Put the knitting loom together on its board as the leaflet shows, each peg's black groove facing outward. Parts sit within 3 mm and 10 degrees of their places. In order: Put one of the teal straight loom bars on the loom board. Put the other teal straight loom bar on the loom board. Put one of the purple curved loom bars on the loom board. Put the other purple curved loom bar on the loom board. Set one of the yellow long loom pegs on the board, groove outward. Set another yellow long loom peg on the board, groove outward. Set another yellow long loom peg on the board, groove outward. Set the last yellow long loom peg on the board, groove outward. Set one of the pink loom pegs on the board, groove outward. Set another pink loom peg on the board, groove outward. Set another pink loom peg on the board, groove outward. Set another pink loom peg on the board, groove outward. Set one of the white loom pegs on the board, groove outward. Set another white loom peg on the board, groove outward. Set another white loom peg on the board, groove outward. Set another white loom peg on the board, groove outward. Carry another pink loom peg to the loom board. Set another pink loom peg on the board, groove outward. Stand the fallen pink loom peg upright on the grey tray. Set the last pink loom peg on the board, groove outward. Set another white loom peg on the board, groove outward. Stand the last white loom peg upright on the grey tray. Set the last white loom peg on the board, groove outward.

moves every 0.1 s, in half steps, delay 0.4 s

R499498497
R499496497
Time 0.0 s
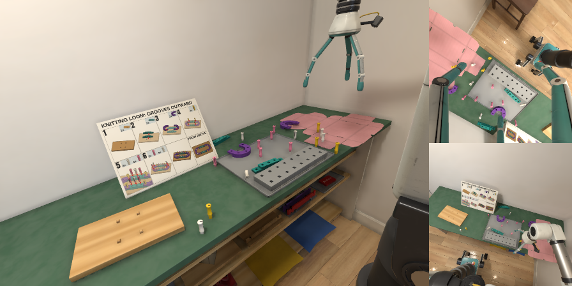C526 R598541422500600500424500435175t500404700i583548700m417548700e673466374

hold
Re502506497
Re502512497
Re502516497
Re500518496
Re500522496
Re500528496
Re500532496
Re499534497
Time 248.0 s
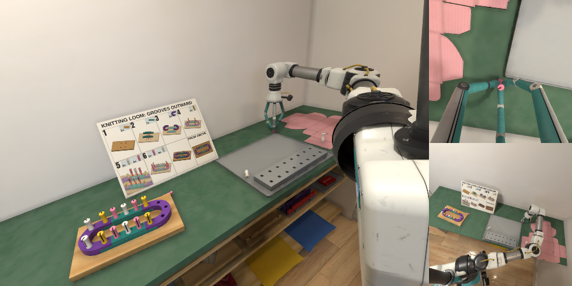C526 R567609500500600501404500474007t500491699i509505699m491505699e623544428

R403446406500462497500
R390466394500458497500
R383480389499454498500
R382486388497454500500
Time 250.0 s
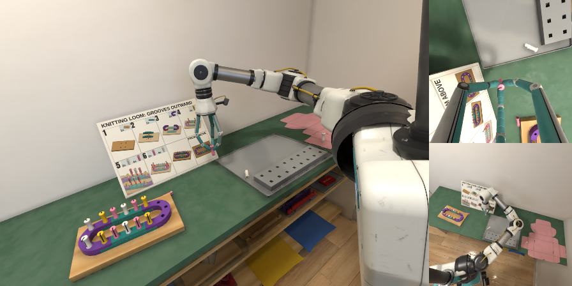C526 R480591419502600499488500401007t500491698i509505699m491505699e562541440

R385490388498454501500
R385490388498454501500
R385490388498454501500
R383490389500454503500
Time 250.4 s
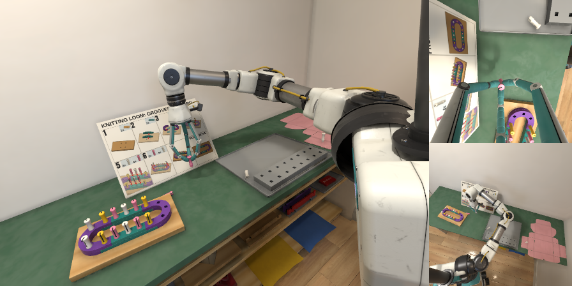C526 R459589400503600499516498401007t500492699i510506699m492506699e538537432

R383490389500454503500
R384490386498454504500
R384490386497454503500
R385490388497454503500
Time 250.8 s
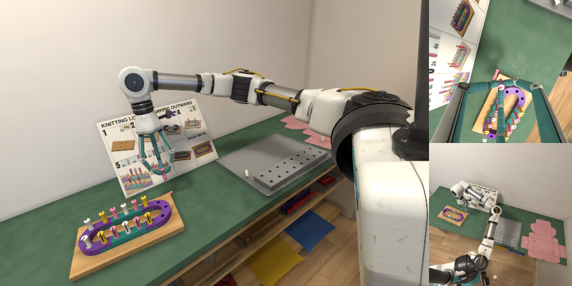C526 R439588381504600498543497410007t500492699i510506699m492506699e515535418

R387492391498456501500
R393496397500458503500t500506498i486495495m513495495
R411504413500466503500
R433514436500474503500
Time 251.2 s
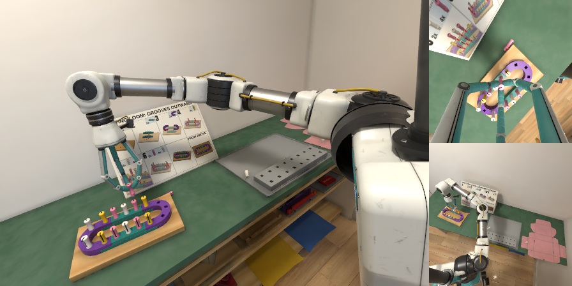C526 R418587362504600497566495425007t500491699i510506699m492506699e496532397

R450522453500480503500
R457526461500482503500
R465532464500486503500
R480544473501490504500
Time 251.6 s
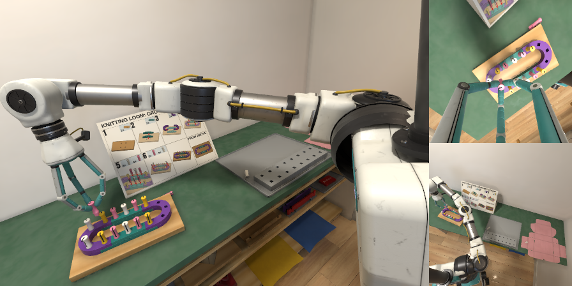C526 R401588346505600497581494442007t500491699i509506699m492506699e484530369

R491546484
R500534497501498502500
hold
hold
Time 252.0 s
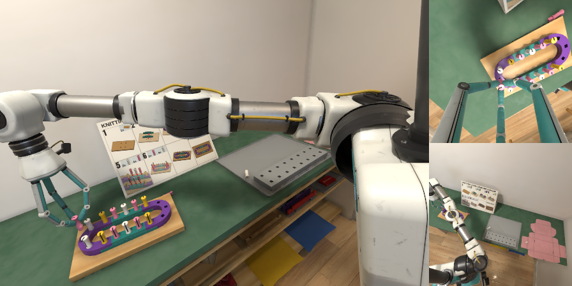C526 R394593340505600497586495449007t500491699i509506699m492506699e480532348

hold
hold
hold
hold
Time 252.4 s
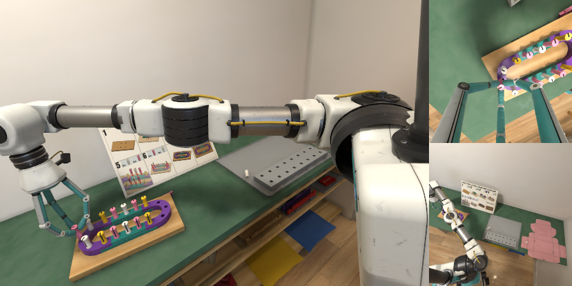C526 R393598340504600498587495450007t500491699i509506699m492506699e480535348

R509500498501496502500
R512502495500492503500
R516504494501488504500
R517506496
R515508496
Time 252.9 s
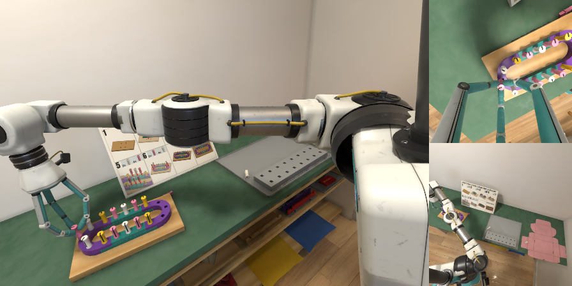C526 R393598340504600498587496451007t500491699i509506699m492506699e480535349

R507510496500498500500t500505498i486496495m513494495
R503514497
R503498497500500500500
R503498500
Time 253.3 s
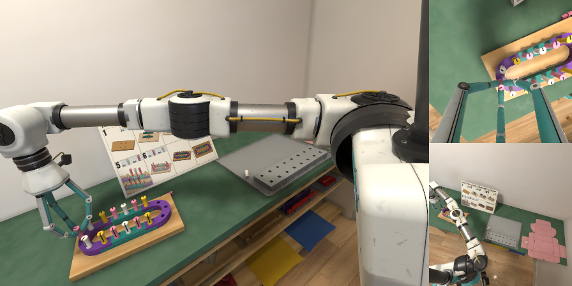C526 R395599339502600499589498455007t500492699i509506699m492506699e481536360

hold
hold
hold
hold
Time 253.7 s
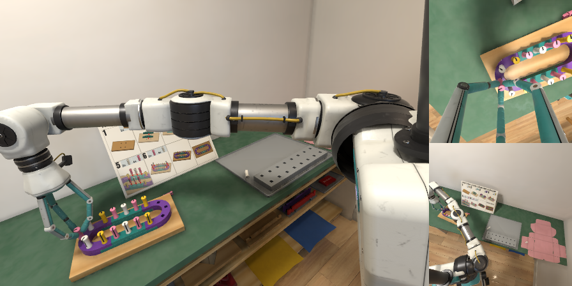C526 R395599339502600499590498456007t500492698i508507699m491506699e481536361

R504494499
R503490497
R503490497
hold
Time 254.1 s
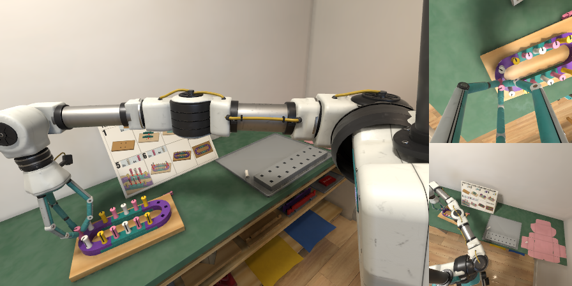C526 R395599339502600498590498456007t500492698i508507699m491506699e481536361

Rt500505499i486494495m515495494
hold
hold
hold
